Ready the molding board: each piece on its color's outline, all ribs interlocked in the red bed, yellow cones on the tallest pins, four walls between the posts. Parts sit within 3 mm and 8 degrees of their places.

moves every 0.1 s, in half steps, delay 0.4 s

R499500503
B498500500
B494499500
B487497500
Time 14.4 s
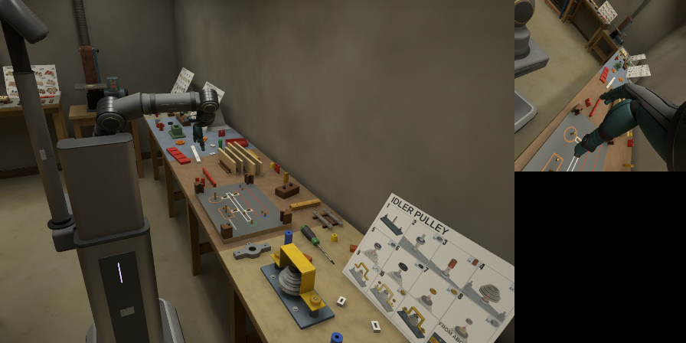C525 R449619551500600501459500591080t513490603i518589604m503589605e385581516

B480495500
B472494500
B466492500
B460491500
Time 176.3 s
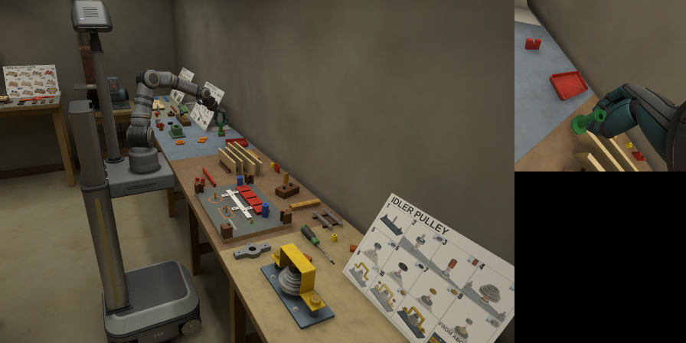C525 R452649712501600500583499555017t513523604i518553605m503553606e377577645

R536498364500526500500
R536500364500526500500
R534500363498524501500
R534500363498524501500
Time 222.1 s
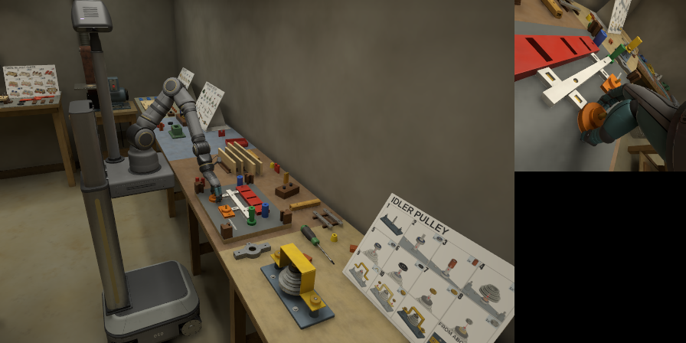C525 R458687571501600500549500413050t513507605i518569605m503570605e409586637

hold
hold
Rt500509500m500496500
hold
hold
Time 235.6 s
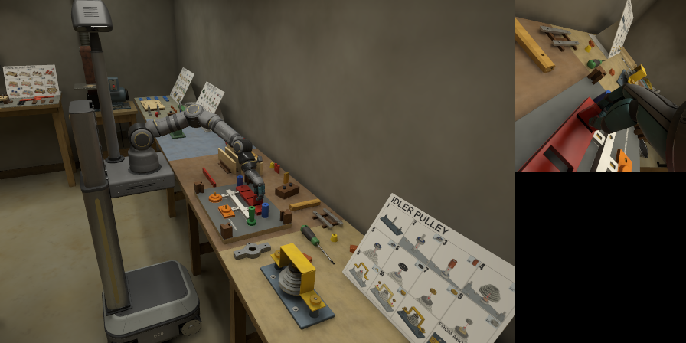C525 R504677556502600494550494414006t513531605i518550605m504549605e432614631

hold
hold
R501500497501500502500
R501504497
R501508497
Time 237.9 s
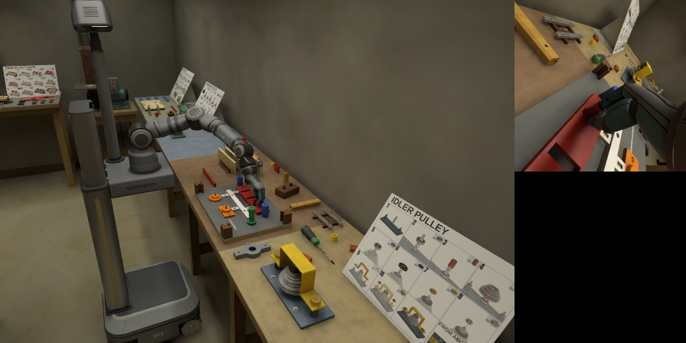C525 R504682555499600495550497413006t513531605i518550605m504549605e433617629

Rt500493500i500506500m500506500
Rt500491500i500508500m500508500
Ri500505500
hold
hold
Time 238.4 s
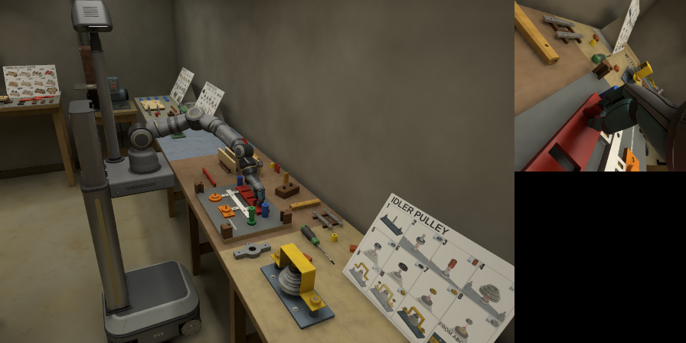C525 R504683555499600495550497413012t513528605i518553605m504551605e433617629

hold
R501498502
R501490502
R501478502
R500462500e495488503
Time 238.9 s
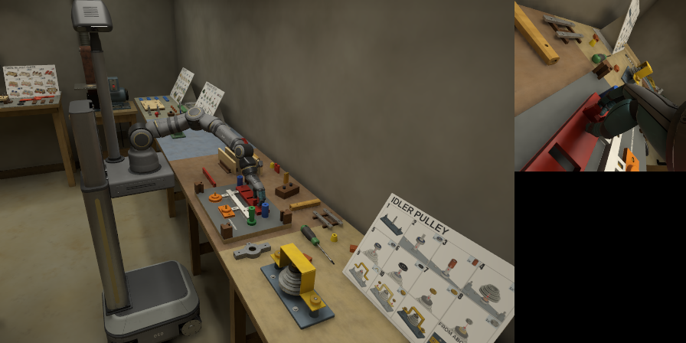C525 R504683555499600495550497413026t513520605i518559605m504559606e433617629

R500450500
R499446498
R500448500
R499462498
hold
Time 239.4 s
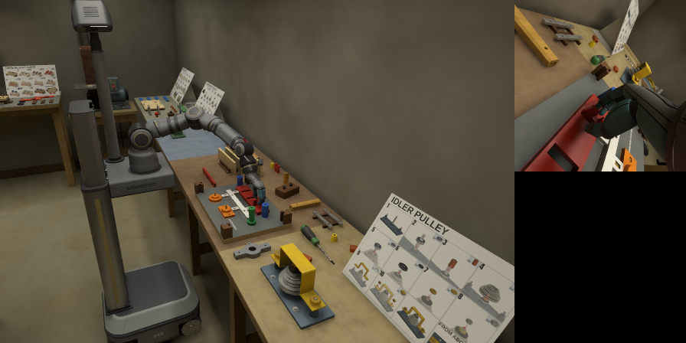C525 R504680556499600496550497413026t513520605i518559605m504559606e433616630

hold
hold
hold
R501486504500492500500
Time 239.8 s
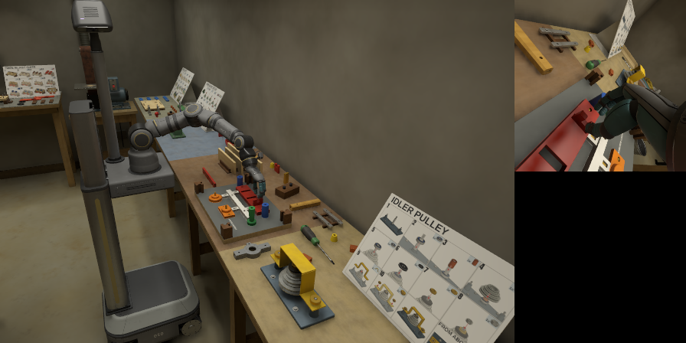C525 R504673556499600495550497413026t513520605i518559605m504559606e431613630

R502470511500486500500
R506454523503476501500
R509448535503470501500
R514448556501462502500
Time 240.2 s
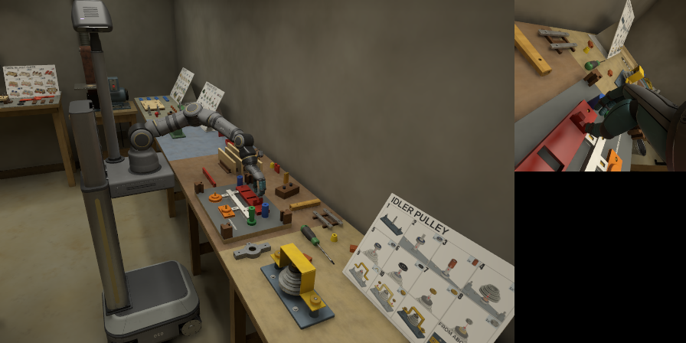C525 R504671556499600495550497414026t513520605i518559605m504559606e431613630

R519454577500458500500e470454520
R523468598501454502500
R527482610501452502500
R527492615503452501500
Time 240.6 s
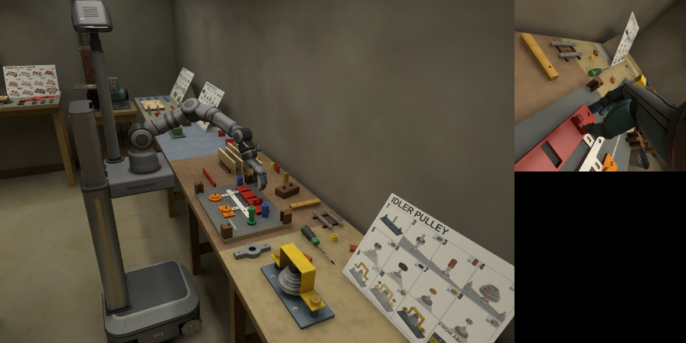C525 R505665559499600496560498420026t513520605i518559605m504559606e429607630

R529496616503452501500
R529498616503454501500
R530500618501454502500
R530500618501452502500
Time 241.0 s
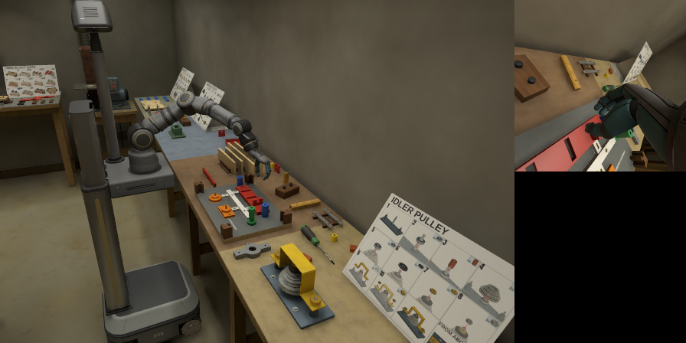C525 R508660573500600496578498437026t513519605i518559605m504559606e424601633

R528500619503452501500e488490511
R528498619503452501500
R528498619503452501500
R530496618503452501500
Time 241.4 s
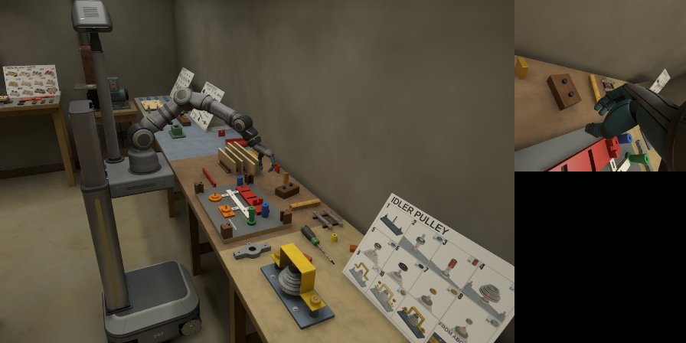C525 R513660592500600497591499459026t513519605i518559605m504559606e421596636

R530498615503452501500
R530498615502454499500
R530500615503454501500
R529500616503454501500
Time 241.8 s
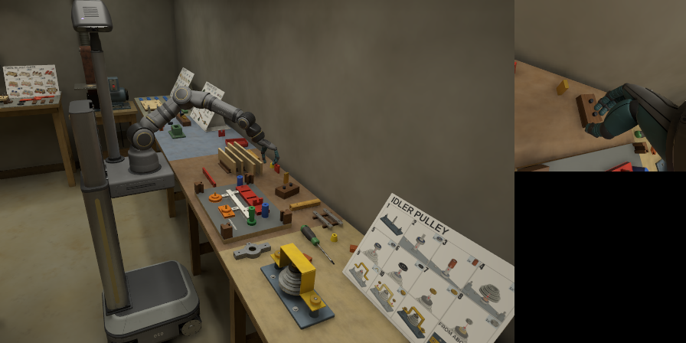C525 R517660610500600498599500484026t513519605i518559605m504559606e419595637

R527500615503452501500
R526504608503454501500
R524510600502456499500
R520522583502464499500
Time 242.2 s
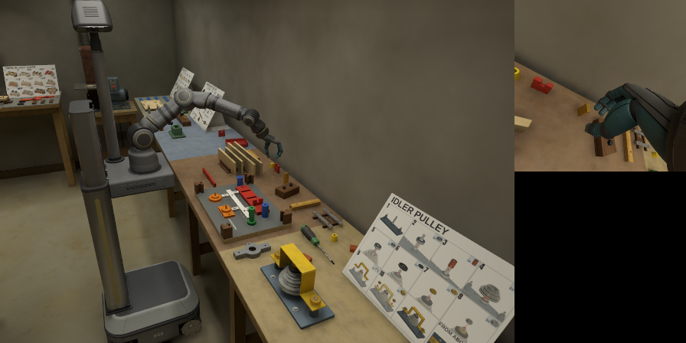C525 R522660628500600498600500509026t513519605i518559605m504559606e420597637

R517532568502472499500
R512546553503482501500
R509556542
R507566532
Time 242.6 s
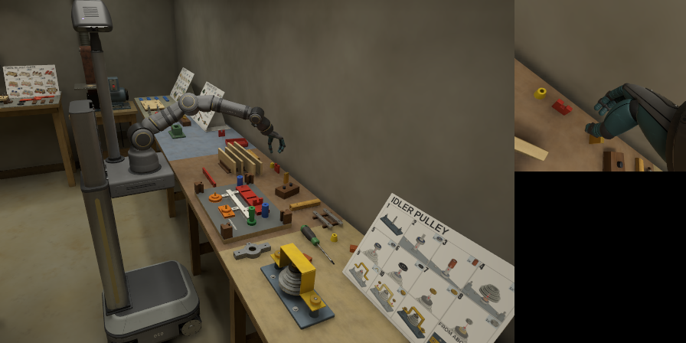C525 R526660643500600499595500530026t513519605i518559605m504559606e424602636

R506568523
R504560517
R504546509
R503528505
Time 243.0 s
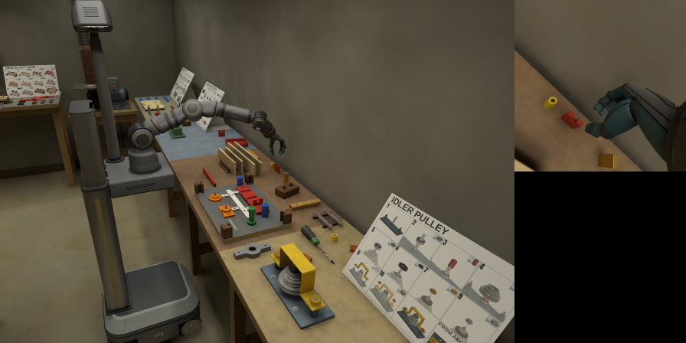C525 R528668653500600500591500542026t513519605i518559605m504559606e428609636

hold
hold
hold
hold
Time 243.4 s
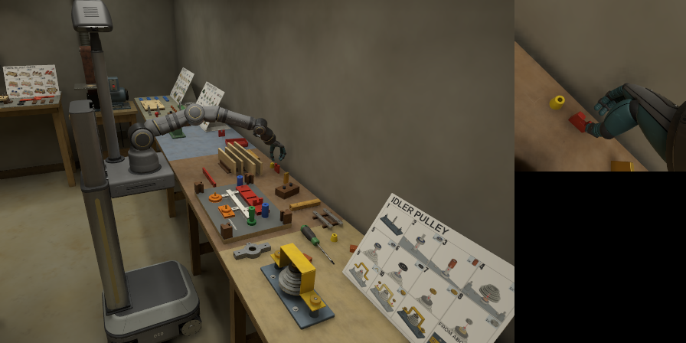C525 R529676656500600500591500542026t513519605i518559605m504559606e430615637

R500510500500502500500
R502520499
R502530499
R502534499500502500500
R502534499
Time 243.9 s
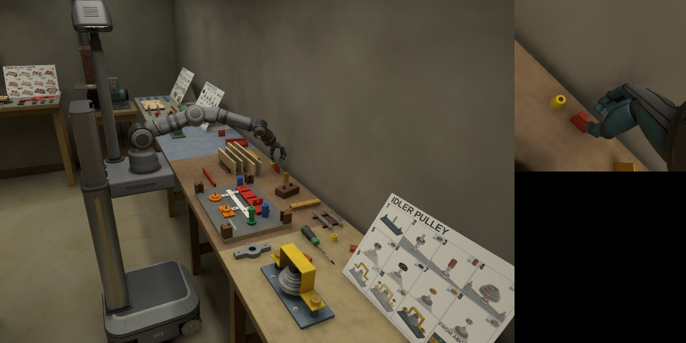C525 R529678656500600500591500542026t513519605i518559605m504559606e430616637

R499532498e501518509
R499530498
R499526498
hold
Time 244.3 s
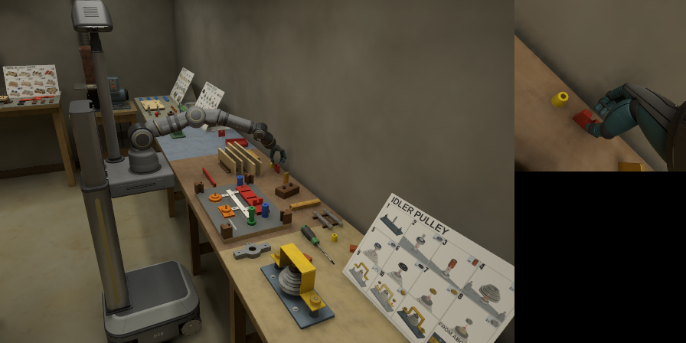C525 R529682656500600500591500541026t513519605i518559605m504559606e431618637

R502510499
hold
Rt500505499i500498500m499497499
R499500498t500508499i500496500m499494499
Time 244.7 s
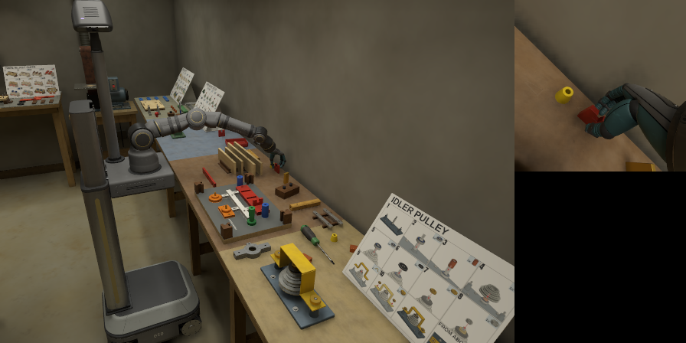C525 R529687656500600500591500541026t513519605i518559605m504559606e431620638

Rt500507500i500496500m500495500
Ri500496500m500496500
Rt500503500i500496500m500496500
Rt500504500i500496500m500495500
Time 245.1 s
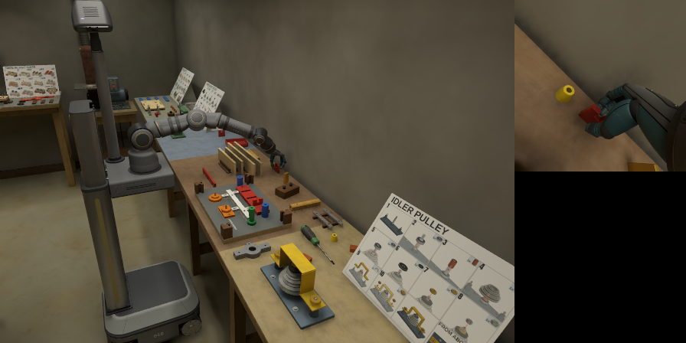C525 R529688656500600500591500541024t513521605i518558605m504557605e431621638

Rt500505500i500495500m500495500
Ri500495500m500495500
Rt500501500i500495500m500495500
Rt500503499i500499500m500499500
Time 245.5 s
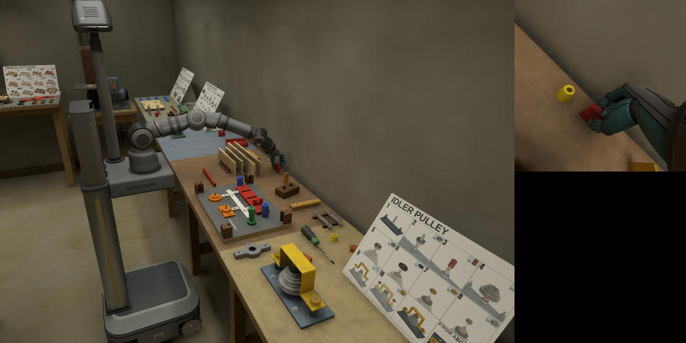C525 R529688656500600500591500541014t513527605i518554605m503553605e431621638

Rt500508497i499497499m500499499
Rt500510497
Rt500510497i500495498m500497498
Rt500508498
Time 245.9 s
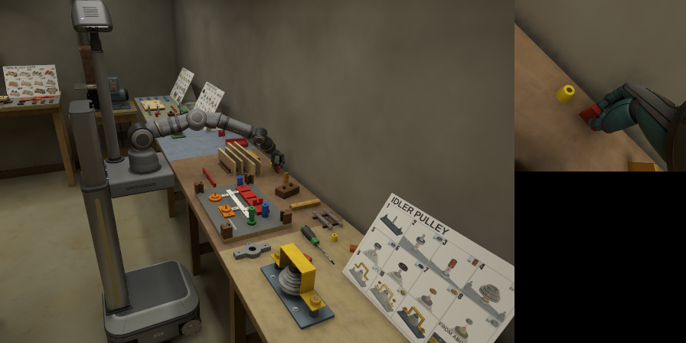C525 R529688656500600500591500541007t513528605i518549606m503547606e431621638

hold
R500496500
R500486500
R500470500
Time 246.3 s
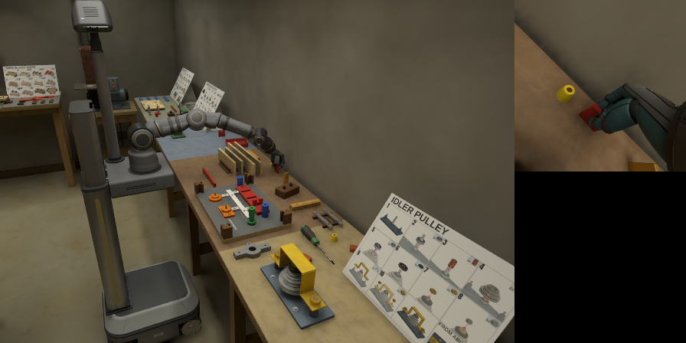C525 R529688656500600500591500541006t513531604i518550606m503549605e431621638

R499448498
R498428497
R497406495
R495388493
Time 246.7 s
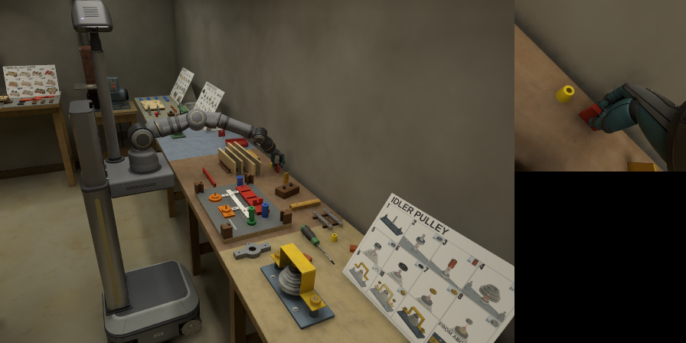C525 R529687656500600500591500541006t513530605i518549605m503549605e431621638

R489384481500504500500
R485392464500510500500
R479418449500522500500
R478444435499534498500
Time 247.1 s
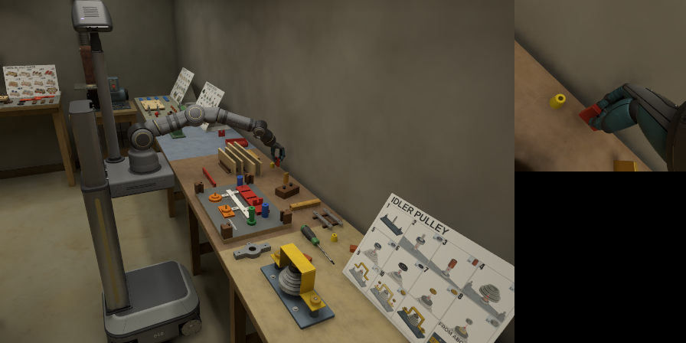C525 R529676656500600500591500541006t513530605i518549605m503549605e430616638

R474470426497542499500
R470486417497546499500
R468496411500546500500
R466500407500548500500
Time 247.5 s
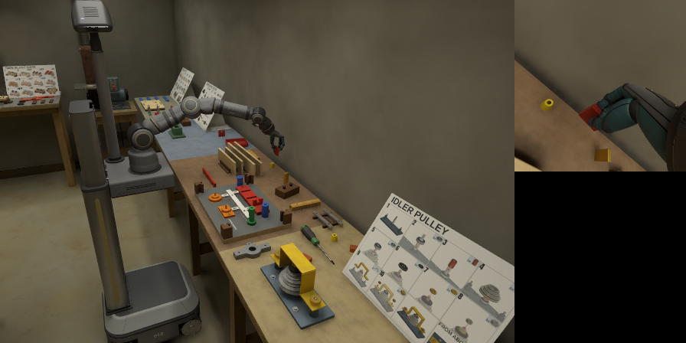C525 R527660651501600500594499535006t513530605i518549605m503549605e426607638

R466500407500548500500e474478518
R466500407497548499500
R466500407497546499500
R467500406497546499500
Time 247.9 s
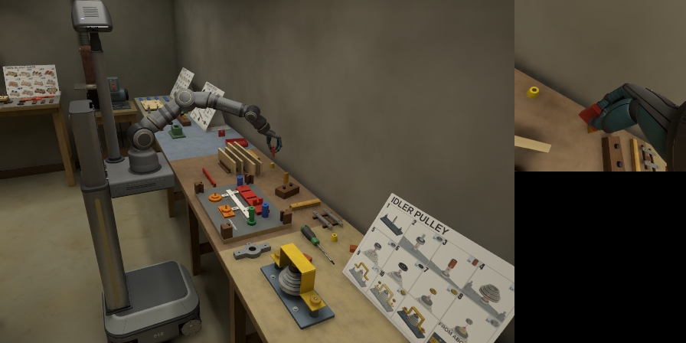C525 R522658638501600500599499512006t513530605i518549605m503549605e420599640

R467500406500546500500
R467500406500548500500
R468500408500548500500
R467500406497548499500t502508498
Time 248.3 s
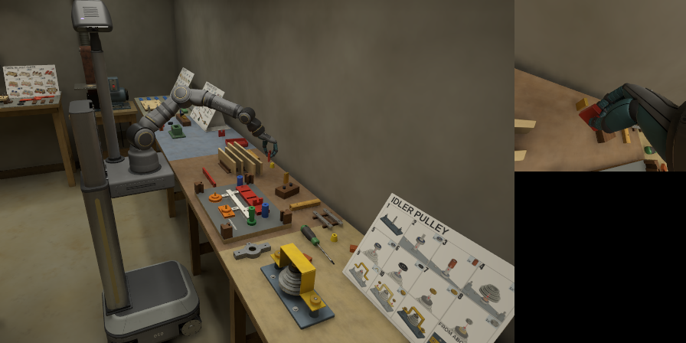C525 R517658624501600499599499486006t513530605i518549605m503549605e416595642

R467500406497548499500
R466500407499546498500
R466500407499546498500
R467500406499546498500
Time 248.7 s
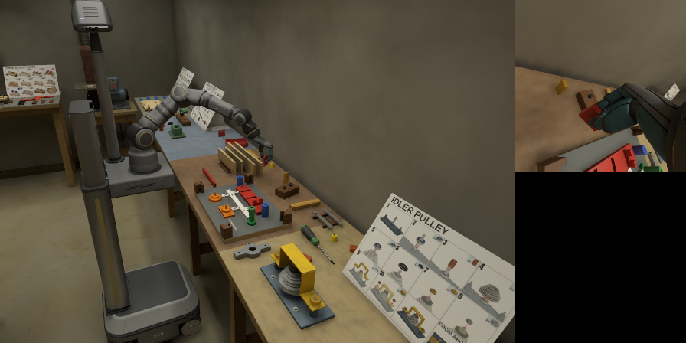C525 R512658609501600499592498462006t513530605i518549605m503549605e415595644

R467502406498548501500e521530505
R468504408500548500500
R471510418500544500500
R473514429499540498500
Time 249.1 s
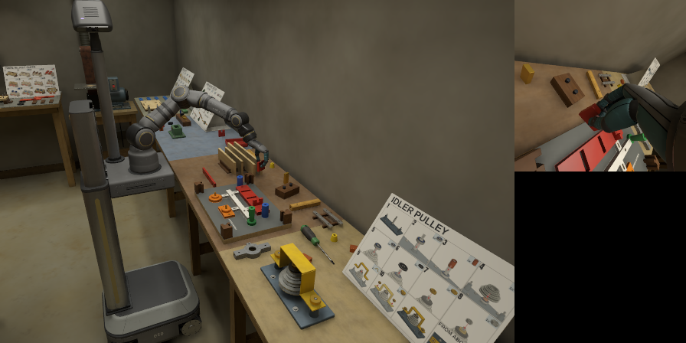C525 R507658597502600498582498442006t514530605i518549605m503548605e415596645

R479520444497532499500
R484526455497526499500
R488532465t500508497i499495498
R490538471
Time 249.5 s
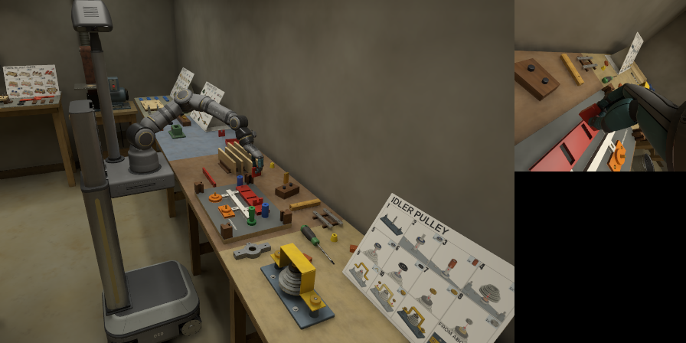C525 R502659583501600498565498424006t514530605i518549605m503548605e419600645

R491544477
R492550481
R495552486
R496552491
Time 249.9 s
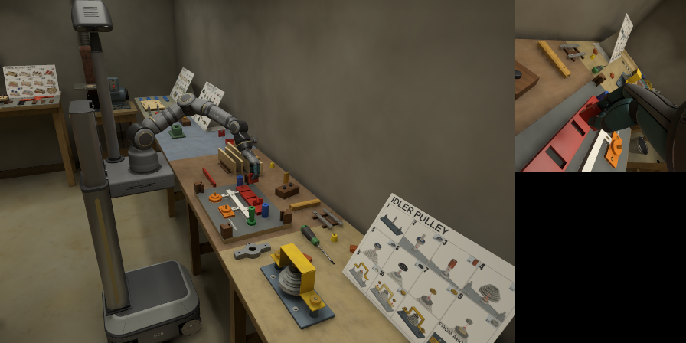C525 R499663575501600497552496415006t514530605i518549605m503548605e422605644

R497546492
R498540494e509518499
R499526496
hold
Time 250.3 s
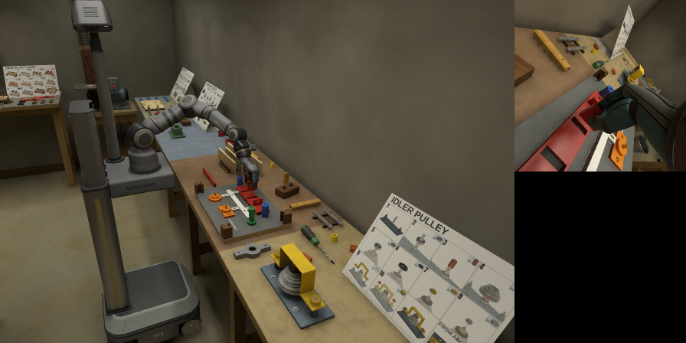C525 R498671571501600496551496414006t513530605i518549605m503548605e424606643

hold
hold
hold
R500502500504502502500
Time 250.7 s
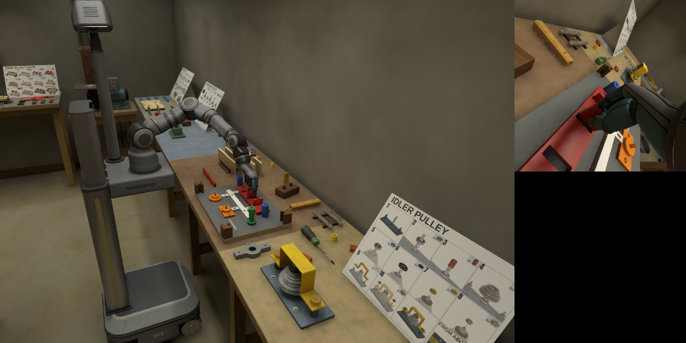C525 R497677570501600496551496414006t513530605i518549605m503548605e425609643

R499506498
R499510498507502503500
R499514498504502502500
R500514500
R500514500
R500514500
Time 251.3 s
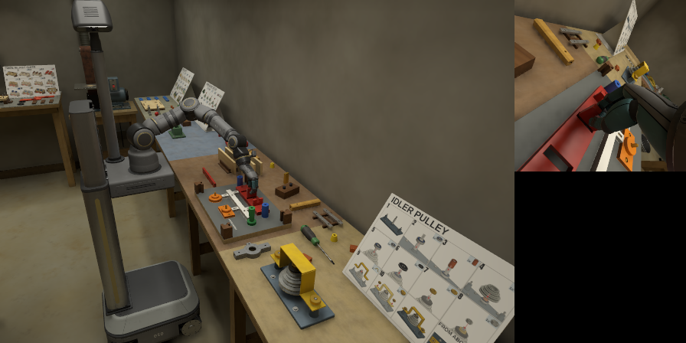C525 R497678570501600497550498414006t513530605i518549605m503548605e426610642

R500514500
R500514500
R500514500
hold
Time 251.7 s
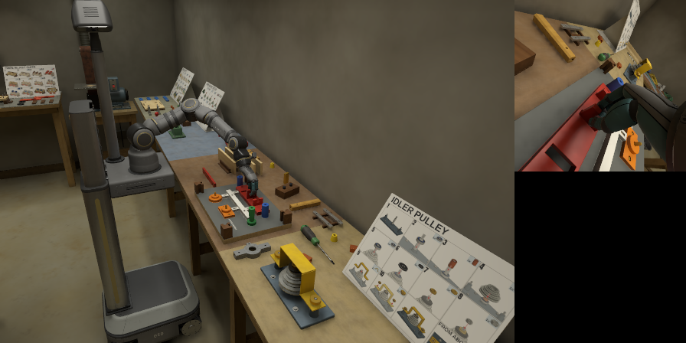C525 R497680570500600499550499413006t513530605i518549605m503548605e426610641

hold
hold
hold
hold
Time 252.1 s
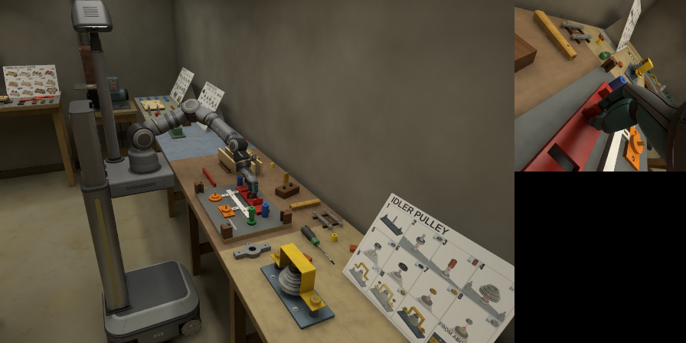C525 R497682570500600499550499413006t513530605i518549605m503548605e427611641

Rt500506498i500497499
Rt500502500i500499500m500499500
Rt500499500i500501500m500501500
R500502500t500499500i500501500m500502500
Rt500498500i500502500m500502500
Rt500498500i500503500m500503500
Rt500493500i500506500m500506500
Rt500489500i500508500m500508500
Rt500488499i500506500
Rt500490499i500503500
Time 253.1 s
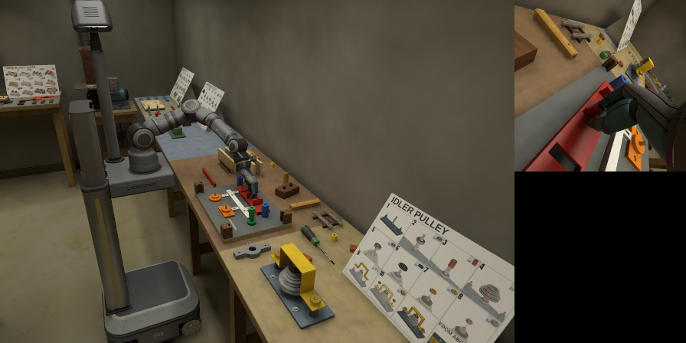C525 R497683570500600499550499413009t513529605i518551605m503550605e427611641

Rt499493499
Rt499500500
R502498499t500503501
R500490500t500504501i500501500
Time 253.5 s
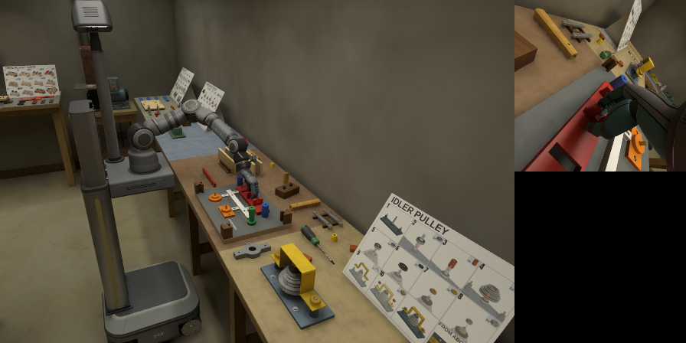C525 R497683570500600499550500413026t513519604i518558605m503558605e427611641

R500478500
R500462500t500502500
R500450500
R500446500
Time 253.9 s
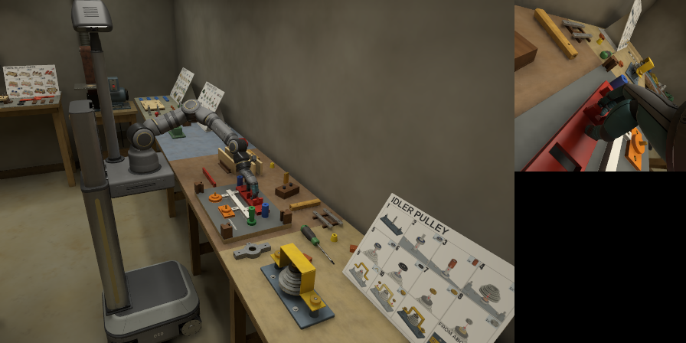C525 R497683570500600499550499413029t512517604i518558605m503558605e427611641

R500448500
R500464500
hold
hold
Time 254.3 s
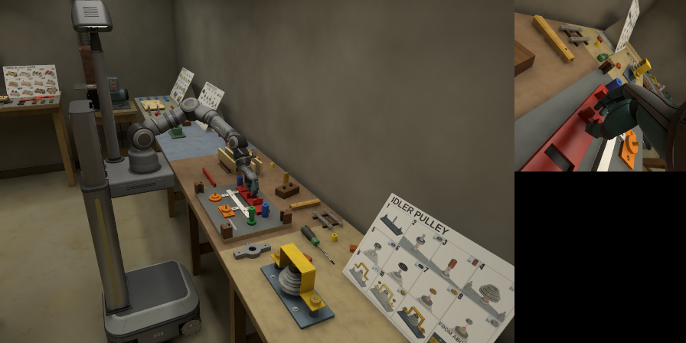C525 R497677570500600499550499413027t513520604i518559605m503558605e426609641

hold
hold
R500482500
R500464500
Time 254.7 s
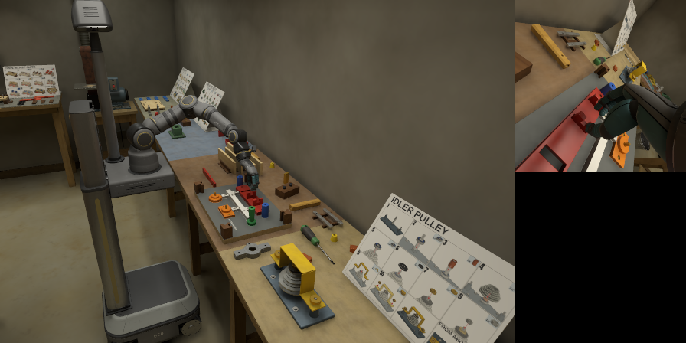C525 R497672570500600499550499413026t513520604i518559605m503558605e425607641

R502446499
R501438497e490484500
R501442497
R499454498
R500472500
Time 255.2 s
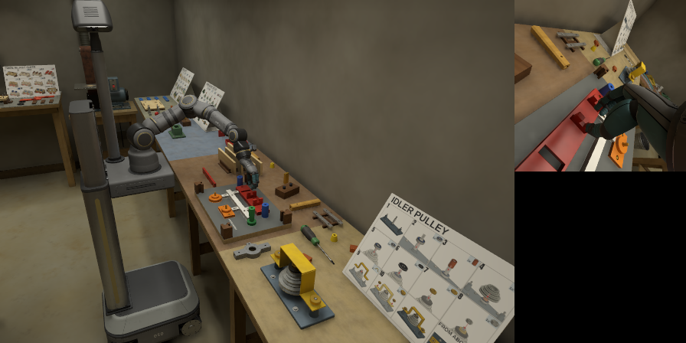C525 R497670570500600499550499413026t513520604i518559605m503558605e424606641

hold
hold
hold
hold
